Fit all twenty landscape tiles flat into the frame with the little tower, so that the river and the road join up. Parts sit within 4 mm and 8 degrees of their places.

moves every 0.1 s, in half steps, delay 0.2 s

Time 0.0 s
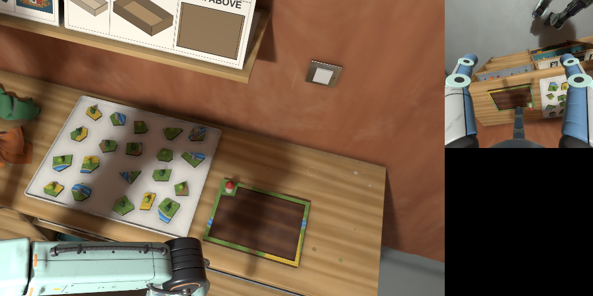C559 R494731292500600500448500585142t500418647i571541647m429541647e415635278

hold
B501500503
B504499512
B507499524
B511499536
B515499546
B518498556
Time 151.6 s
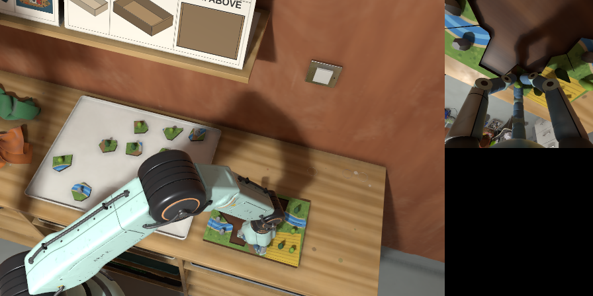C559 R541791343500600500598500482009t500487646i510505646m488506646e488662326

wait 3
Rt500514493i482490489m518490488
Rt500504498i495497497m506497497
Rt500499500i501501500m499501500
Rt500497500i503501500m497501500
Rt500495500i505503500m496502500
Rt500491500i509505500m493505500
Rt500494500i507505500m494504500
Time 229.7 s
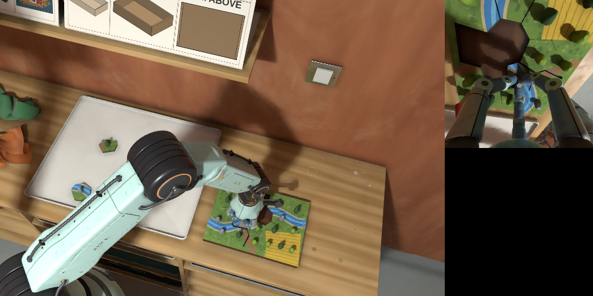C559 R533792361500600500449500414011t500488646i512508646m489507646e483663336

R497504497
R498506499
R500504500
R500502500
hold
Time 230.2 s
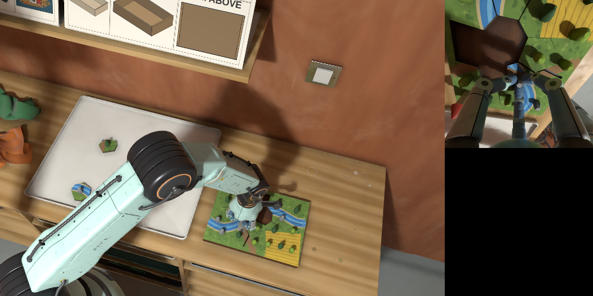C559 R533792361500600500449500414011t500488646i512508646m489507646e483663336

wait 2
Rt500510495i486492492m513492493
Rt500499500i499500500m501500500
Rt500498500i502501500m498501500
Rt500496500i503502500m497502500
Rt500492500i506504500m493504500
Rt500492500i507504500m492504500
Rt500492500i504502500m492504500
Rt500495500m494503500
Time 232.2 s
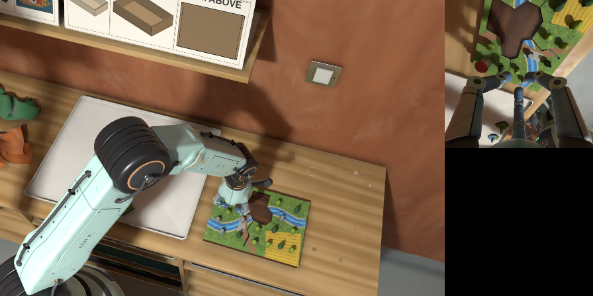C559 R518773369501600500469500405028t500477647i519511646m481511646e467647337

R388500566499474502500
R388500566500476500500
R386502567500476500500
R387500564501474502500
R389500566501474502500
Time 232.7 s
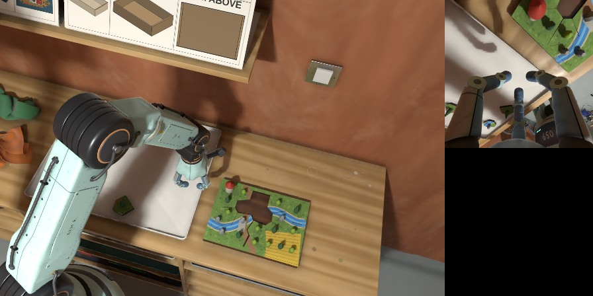C559 R488773387501600500493500400030t500477647i519511646m480511647e451644346

R388500566501474502500
R388502566501474502500
R388500566501474502500
R387500564501476502500
R389500566501476502500
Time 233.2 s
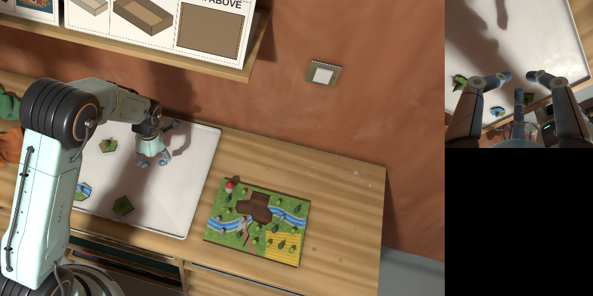C559 R457773406501600499518499402030t500477647i519511646m480511647e436645354

R395506562501474502500
R402512558502474501500
R414520551501474502500
R432528539501474502500
R452530528501476502500
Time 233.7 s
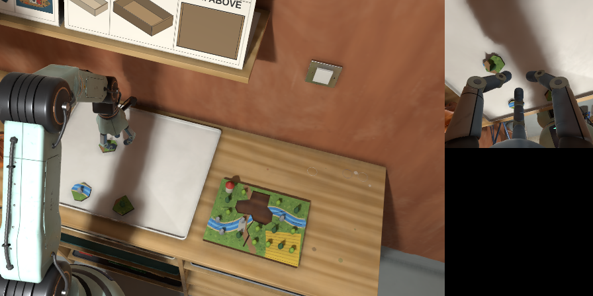C559 R429775422501600500541499409030t500477647i519511646m480511647e422651363

R472524518502480501500
R482516511502486501500
hold
hold
hold
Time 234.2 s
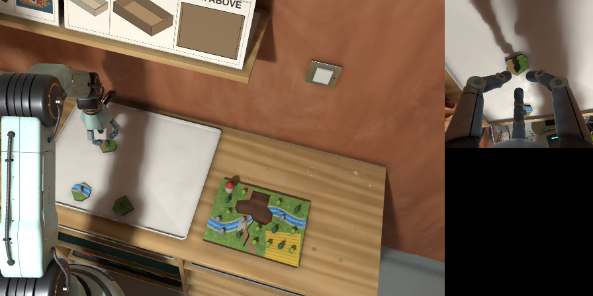C559 R419781428501600500557500418030t500477647i519511646m480511647e418657368

hold
hold
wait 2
R501516504
R502532506
R502542506
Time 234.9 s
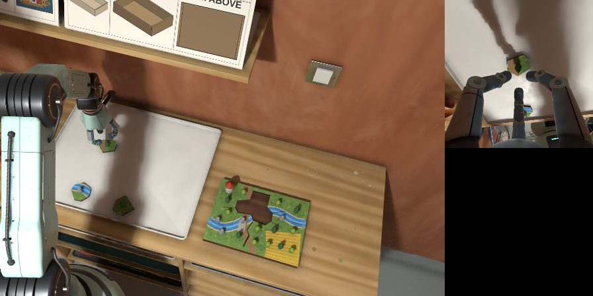C559 R419782429500600500557500418030t500477647i519511646m480511647e418657368

R502542501
R502534499
R500524500
R500512500
hold
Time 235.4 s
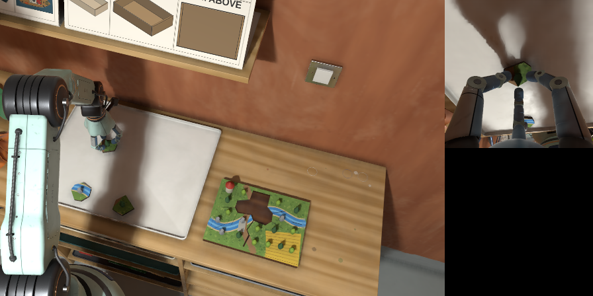C559 R419792429500600500557500417030t500477647i519511646m480511647e418664373

hold
R500500500
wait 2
Rt500505500i496497500m505497500
hold
Rt500505500i496497500m505497500
Rt500505500i496498500m505497500
Rt500505500i496498500m505497500
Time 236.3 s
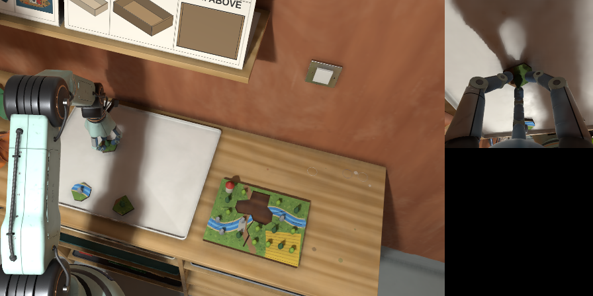C559 R419792429500600500557500418021t500481647i516509647m484509647e419664373

Rt500505500i495498500m505497500
Ri495497500m501499500
Rt500500499i495497500
Rt500509495i491494494m512493493
Rt500515492i484491489m520489488
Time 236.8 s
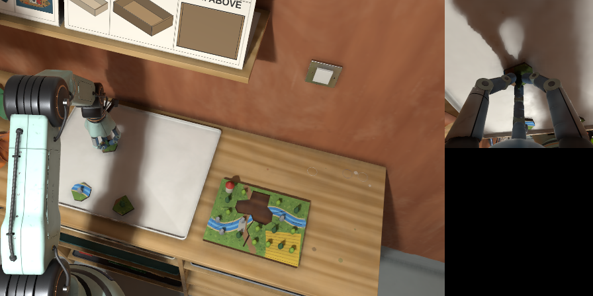C559 R419792429500600500557500418012t500486647i512507647m488507648e418664373

Rt500517491i483490487m521488486
Rt500516492
Rt500515492i483490488
R500496500m519488487
R500486500
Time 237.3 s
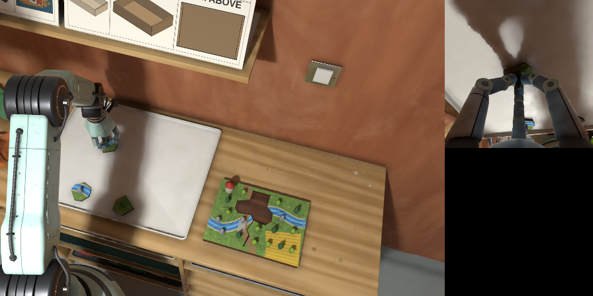C559 R419792429500600500557500418008t500488646i510506646m489506647e419664373

R500472500500490500500
R500462500500476500500
R502452499498468501500
R505444496498464501500
R516444491500462500500
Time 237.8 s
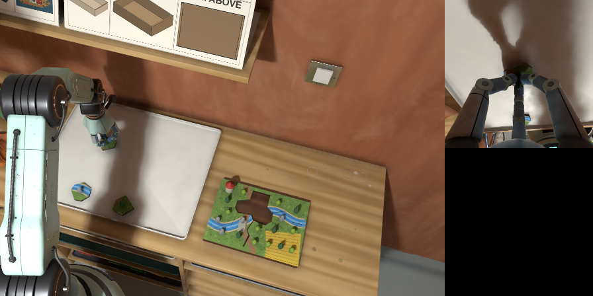C559 R419786429500600500566500425008t500487646i510506646m489506647e419659369

R531454485500462500500
R544468480500464500500t500517491i480489486m521486485
R552480477500464500500t500519490i478488484m524485483
R555490474498464501500t500517491i480489486m522486485
R557496474498464501500t500515492i482490488m520487486
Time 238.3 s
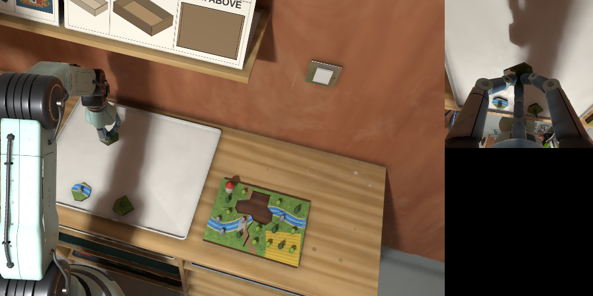C559 R427774426500600501588500452008t500488646i510506646m489506647e423650362

R557500472500462500500t500517490i479488485m523486483
R557500474500462500500t500516491i481489487m521487485
R557500474500464500500t500517490i479488485m522486483
R555500474500464500500t500519489i477487483m525484481
R555500473500462500500t500517490i479488485m522486484
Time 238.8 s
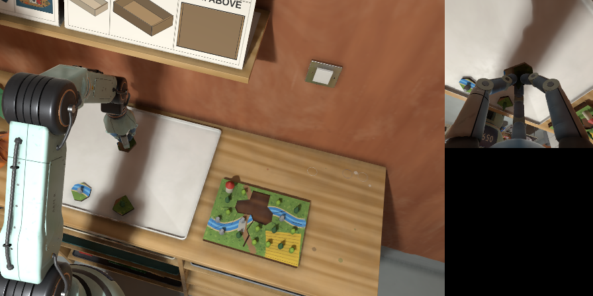C559 R443773418500600500599500485008t500488646i510506646m489506647e431648358

R557500472499462498500t500519489i477487483m524484482
R559500473499464498500t500520488i476486482m526484480
R557500474500464500500
R555500474500464500500
R555500474500464500500
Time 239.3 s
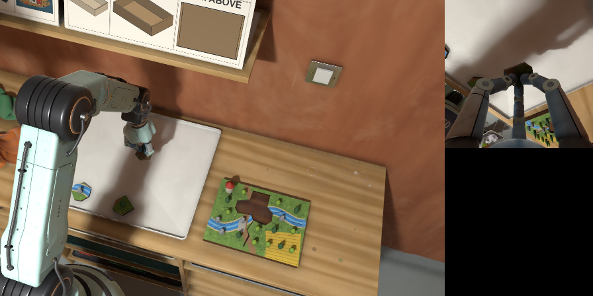C559 R458773411500600500598500520008t500488646i510506646m490506646e439646355

R557500472499462498500
R557500472499462498500
R555500474500464500500
R555500474498464501500
R557500474498462501500
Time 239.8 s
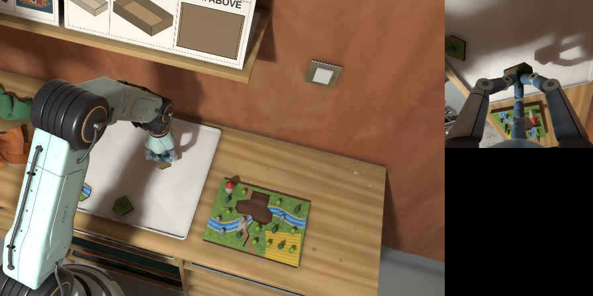C559 R473773403500600500585500552008t500488646i510506646m490506646e446646351

R557500474500462500500
R557500472500464500500
R557500472499464498500
R557500472499462498500
R557500474500462500500
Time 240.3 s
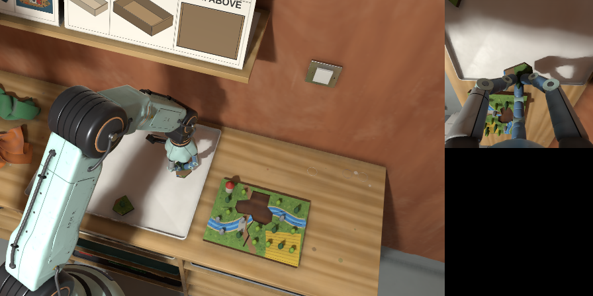C559 R488773395499600500562501578008t500488646i510506646m490506646e454647348

R557500474500462500500
R557500474500464500500
R557500474500464500500
R555500473499464498500
R555502473499462498500
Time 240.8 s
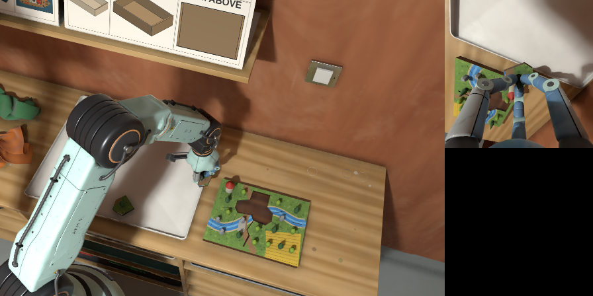C559 R504773388499600500531500595008t500488646i510506646m490506646e462649344

R557500474500462500500
R557500474500464500500m525483480
R555500474500464500500
R555500474499464498500
R557500472499462498500
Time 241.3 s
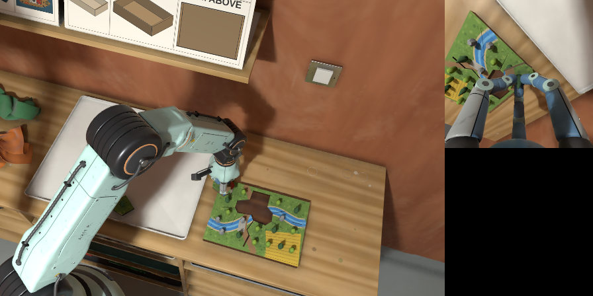C559 R519773380499600499497500600008t500488646i510506646m490506646e470652341

R551500476500462500500
R544500480502464499500
R533500485500466500500
R522500490500470500500
R513500494499478498500t499514493i482490488m519487487
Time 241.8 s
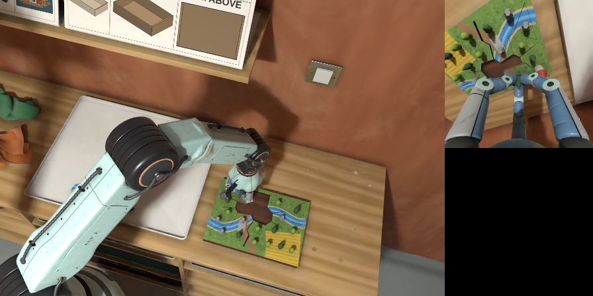C559 R533773374500600500463500593007t500488646i510506646m490506646e476656338

R505500496i483491489m518487488
hold
hold
hold
hold
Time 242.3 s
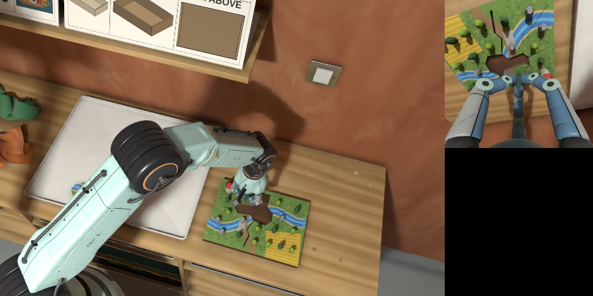C559 R535773373500600499451501587008t500488646i510506646m489506647e477657338

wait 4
R502516501501498502500
R504534501502496501500
R504550501502496499500
R502552499
R500546500500498500500
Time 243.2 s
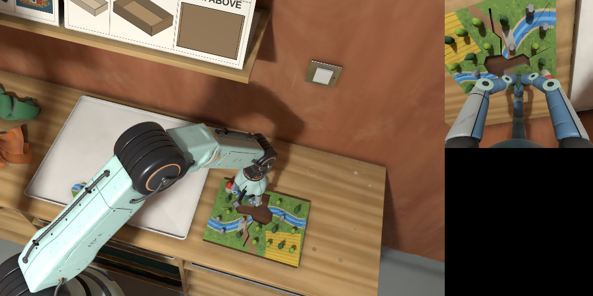C559 R536778373500600500449500586008t500488646i510506646m489506647e479660339

R500536500
R500528500
R498520501
R496512499
R496506499t499515492i483490489m519488487
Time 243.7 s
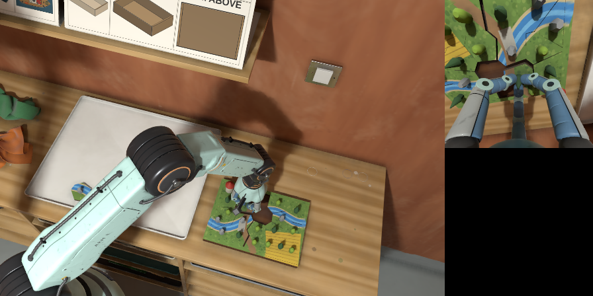C559 R536788373500600500448500586008t500487646i510506646m489505647e482666341

R496502499
R494500500500502500500
R496502499
R498506501
Rt499516492i482490488m521488486
